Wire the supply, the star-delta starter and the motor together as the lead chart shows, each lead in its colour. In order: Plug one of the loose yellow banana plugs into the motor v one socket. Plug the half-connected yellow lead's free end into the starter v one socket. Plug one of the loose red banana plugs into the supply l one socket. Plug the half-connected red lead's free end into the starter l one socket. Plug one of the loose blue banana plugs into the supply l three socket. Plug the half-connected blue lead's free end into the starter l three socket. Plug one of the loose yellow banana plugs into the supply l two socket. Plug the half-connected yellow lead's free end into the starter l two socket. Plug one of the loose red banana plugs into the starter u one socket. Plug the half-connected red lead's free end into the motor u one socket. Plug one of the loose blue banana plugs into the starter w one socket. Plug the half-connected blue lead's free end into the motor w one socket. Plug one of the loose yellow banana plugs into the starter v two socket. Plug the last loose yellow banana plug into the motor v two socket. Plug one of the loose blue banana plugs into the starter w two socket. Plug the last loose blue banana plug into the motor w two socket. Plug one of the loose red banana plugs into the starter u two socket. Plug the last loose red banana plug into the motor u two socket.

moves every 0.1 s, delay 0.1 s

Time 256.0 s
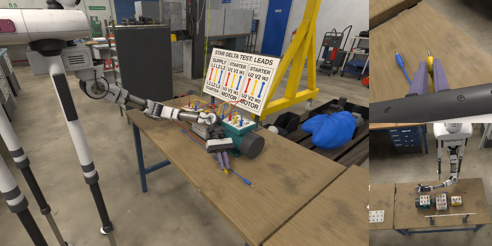C528 R542636410514557419402500483011e462613512

R497451504506505497500e515468508
R496450507511508494500e517460508
R495449512516511492500e519451507
R494450517520513490500e519445506
R494451522522515489500e517440505
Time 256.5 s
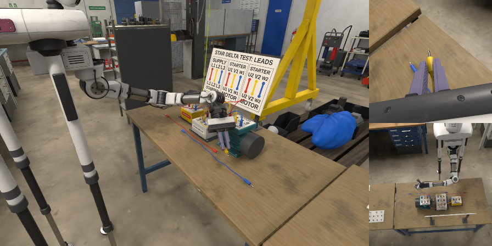C528 R540611414511569429401511496011e471592515

R496453526524517488500
R500456528525517488500
R504458528525517488500
R509462529525517488500
R514466530525517487500e504450489
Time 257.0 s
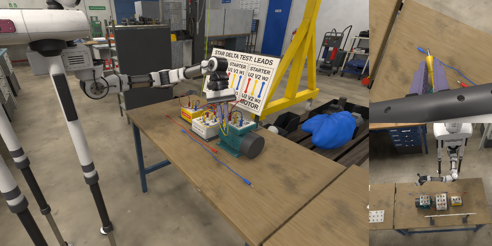C528 R540588428512591459409526532011e476564513

R517473530525516487500e501455490
R520478532525516487500
R523485533525516488500
R526490533525517488500
R529497532525517487500e498483496
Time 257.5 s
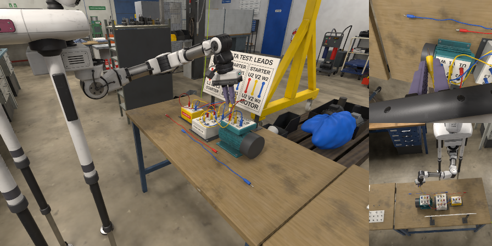C528 R550576444526596495429523567011e476547509

R531504530524516487500e497487499
R532511528522514488500e498493500
R532518526519512490500e500501501
R531525521514510492500e503509500
R529530516509507495500e504514499
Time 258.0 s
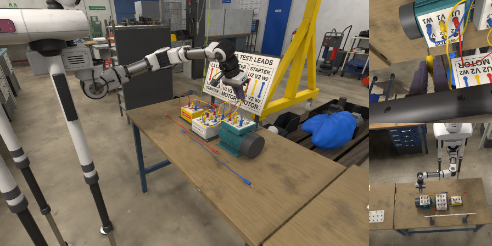C528 R566580458546586521452504588011e476544509

R524532511505504497500e505515497
R519531509
R511529505
R506526503
R502521501
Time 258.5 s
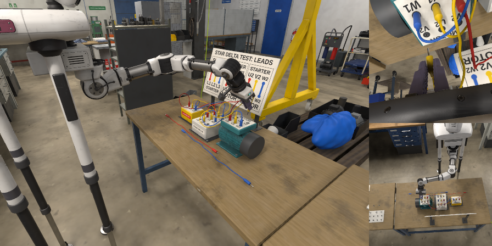C528 R575595463550583524457500590011e478552508

R500516501
R500510500
R500506500
hold
hold
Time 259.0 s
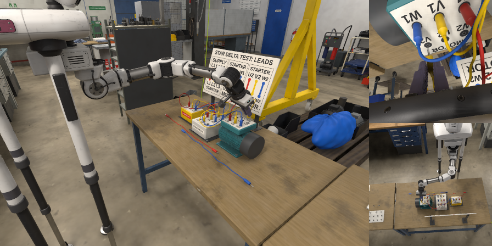C528 R576601463551583524457500590011e478555508

R500500500
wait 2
R500499500501499498500
R500499500502498496500
R500499499504495494500
R500499499505493492500e501493495
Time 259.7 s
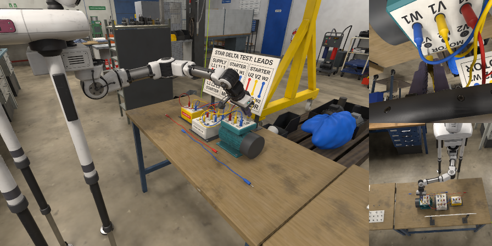C528 R576601463554580528454500589011e478555508

R500500499506493490500
R500500500506493490500
R500501501504495493500
R500501501503496495500
hold
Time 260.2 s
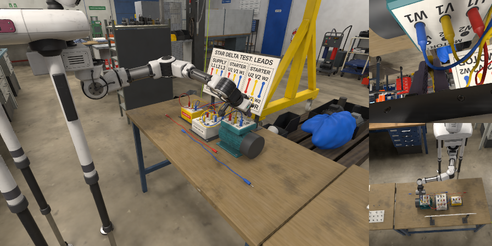C528 R576601463560569540445500583011e479553506

R499501499
hold
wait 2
R500501500
R500502500
R500504500
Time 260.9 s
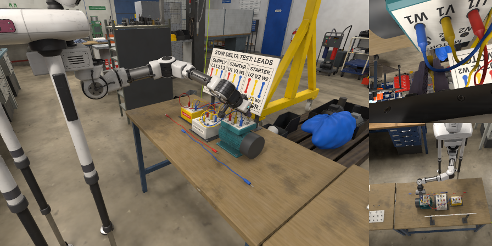C528 R575602463561568541444500583011e479554505

R500504499
R500505499
R500506500
R500507501
R500506500
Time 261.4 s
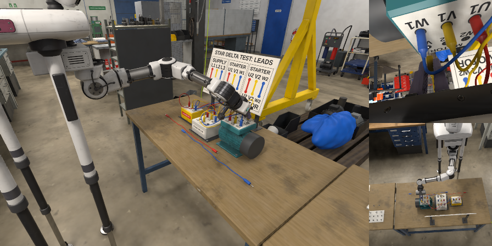C528 R575604463561568541444500583011e479555506

R500506499
R500508499
R501510500
R500510500
R500510500
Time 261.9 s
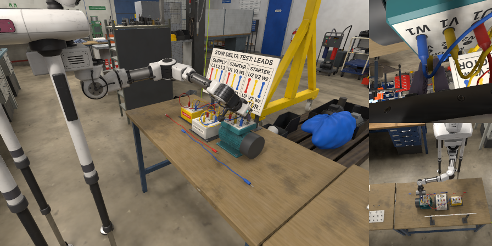C528 R576607463561568540445501583011e479557506

R500510500
R500509500
R499510500
R499512499
R499513499e501502498
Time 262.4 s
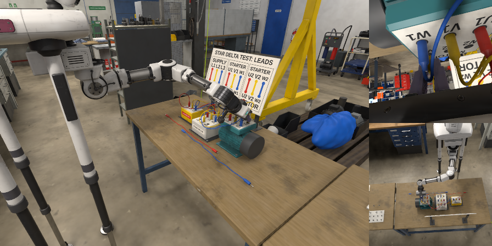C528 R576608463562567541445501583012e479558506

hold
R499508499
R500506499
R500504499
R500501499
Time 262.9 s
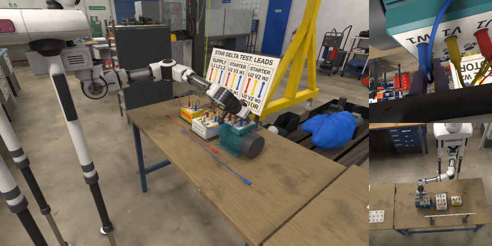C528 R576609463562567541444500583012e480557505

R500499499
R499497499
R499496499
R499497499
hold
hold
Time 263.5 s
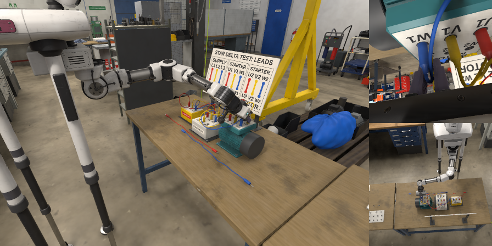C528 R576609463560569540445500583012e479557505

R500499500500500500500
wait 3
R499499500500500500515
R499499500500500500509
hold
hold
R500500500
hold
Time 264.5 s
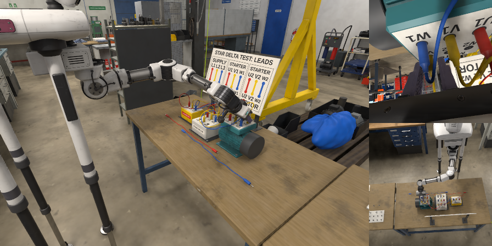C528 R575609463560569540445500583021e479557506

R500500500
R498497499
R496494497500500499500
R493488495
R490482492
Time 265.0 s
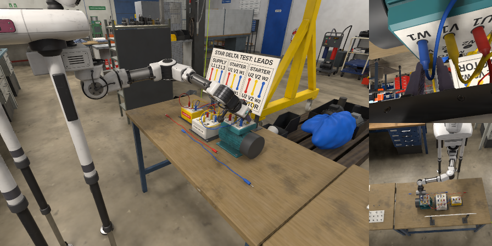C528 R574606462561568540445501583021e479556506

R485473489
R481467487e497479499
R476463486501500501500e496475499
R473463487501501502500e495476500
R470469491502503505500e493479504
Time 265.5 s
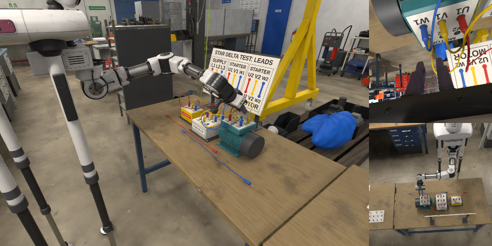C528 R564590455561569540445499584021e477546507

R469477498504506508500
R468484505507509513500
R468490513508512517500
R468496519510515520500e485488519
R469501524511517522500e484488519
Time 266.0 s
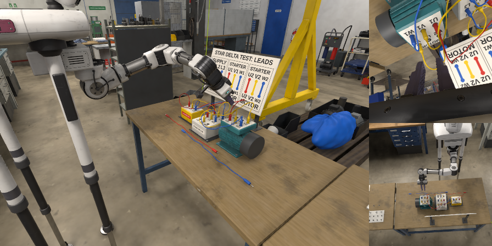C528 R548582459551577539463479591021e471539514

R471502524512518524500e486489515
R473503523512518524529e488492513
R475502521512518524500e491493509
R476502520511518524500e492493507
R477503520511518524500
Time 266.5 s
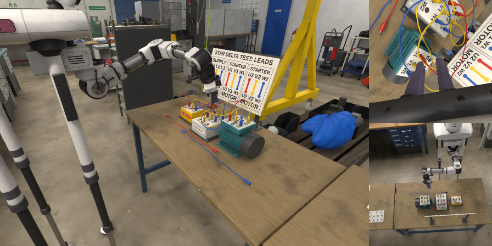C528 R534583470531585543507453588026e465534520

R478505521512518523500
R479508522512518523500
R479510523512517523500
R478512522512517524500
R478514522512518524500e497498502
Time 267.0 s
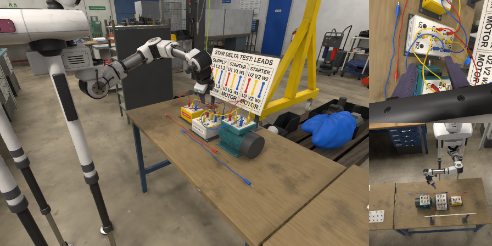C528 R523587481512583554552449568050e463534522

R477518522512518523500e496499504
R476521523512518523500e497501504
R475525524511518523500e497504506
R475528524511518523500e497496501
R474534525512517523500e498494499
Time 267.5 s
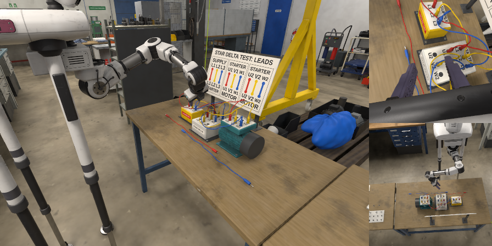C528 R511599493499573569587467536050e461533524

R473537524512517523500e502500498
R474539523510516521500e504511501
R477539520508514518500e505516503
R483540517506510513500e507520502
R489541513505507509500e509523501
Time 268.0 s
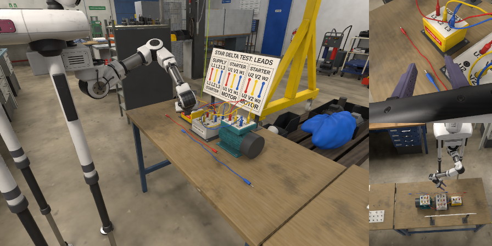C528 R499618504496559581600495508050e463538525

R494540507503504505500e510524499
R497536503501502503500e510523497
R499529501e510512492
R500523501e509502489
R500516500e506499492
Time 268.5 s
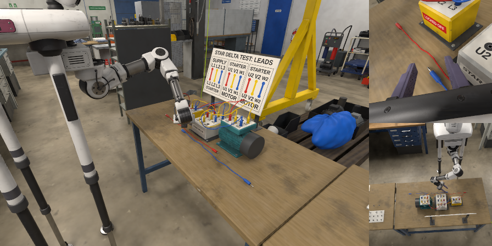C528 R498635507496556583600500504050e468546522

R500510500
R500505500
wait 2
R500500500500500500482
R500501500
R500504500
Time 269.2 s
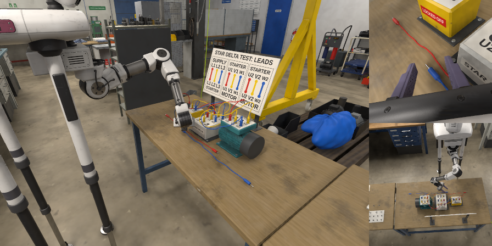C528 R498638507496557582600500504050e469547521

R500508500
R501512501500501500500
R501515500
R500516499
R500514500
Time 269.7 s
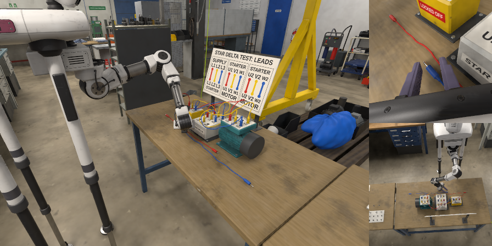C528 R498643507497557582600500504032e470552520

R500512500
R500508500
R500505500
hold
hold
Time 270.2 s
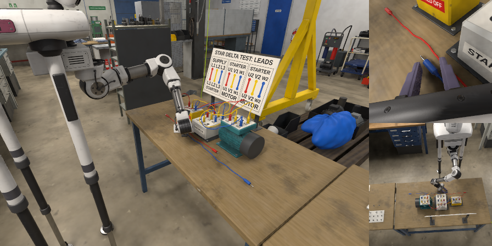C528 R498647507497556582600500504032e471555520

hold
R500500500501500500468
hold
R500500500500500500500
hold
hold
